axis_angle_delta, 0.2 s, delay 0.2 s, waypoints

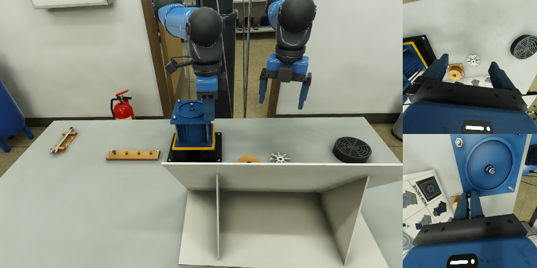R 512 -30 164, 0 0 -100, -100 0 0, 10. L 460 171 169, 0 0 -100, 34 94 0, 94. Camera 1042 -4 525, -78 -7 -63, -5 100 -6

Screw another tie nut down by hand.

right position: 0.3 0.0 0.0; rotation: 0.00 -0.02 -1.00 22.7; gripper: 0.9
left position: -0.1 0.0 0.0; rotation: -0.41 -0.39 0.82 0.2
